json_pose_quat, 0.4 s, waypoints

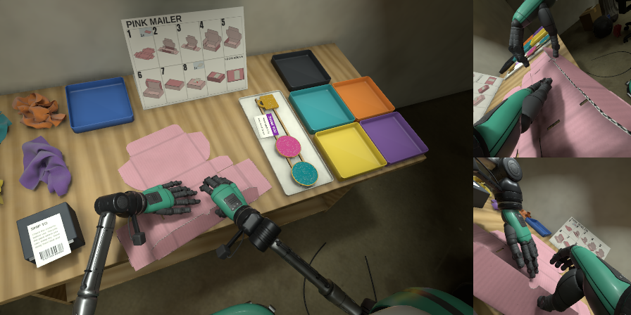R 490 -42 867, 45 15 -88, 84 27 47, 67, tips 15 4 124, 21 85 125, 4 86 125, -12 86 122, -27 88 109. L 519 85 787, 3 -8 -100, -21 97 -9, 27, tips 55 -104 74, 39 -143 97, 6 -149 106, -15 -136 106, -40 -122 86. Base. Camera 182 103 1654, 45 -29 -84, -35 -93 13
{"right": {"position": [0.490, -0.042, 0.867], "rotation": [0.144, 0.569, 0.785, 0.198], "gripper": 0.067, "thumb": [0.015, 0.004, 0.124], "index": [0.021, 0.085, 0.125], "middle": [0.004, 0.086, 0.125], "ring": [-0.012, 0.086, 0.122], "little": [-0.027, 0.088, 0.109]}, "left": {"position": [0.519, 0.085, 0.787], "rotation": [0.011, -0.104, 0.994, -0.042], "gripper": 0.027, "thumb": [0.055, -0.104, 0.074], "index": [0.039, -0.143, 0.097], "middle": [0.006, -0.149, 0.106], "ring": [-0.015, -0.136, 0.106], "little": [-0.040, -0.122, 0.086]}, "base": [0.000, 0.000, 0.000]}

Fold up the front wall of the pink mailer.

{"right": {"position": [0.503, -0.039, 0.858], "rotation": [0.149, 0.568, 0.783, 0.206], "gripper": 0.049, "thumb": [0.016, 0.017, 0.124], "middle": [0.004, 0.085, 0.125]}, "left": {"position": [0.517, 0.087, 0.780], "rotation": [0.003, -0.101, 0.995, -0.026], "gripper": 0.024, "thumb": [0.055, -0.104, 0.075], "index": [0.038, -0.143, 0.097], "middle": [0.002, -0.143, 0.112], "ring": [-0.017, -0.128, 0.111], "little": [-0.040, -0.123, 0.085]}}
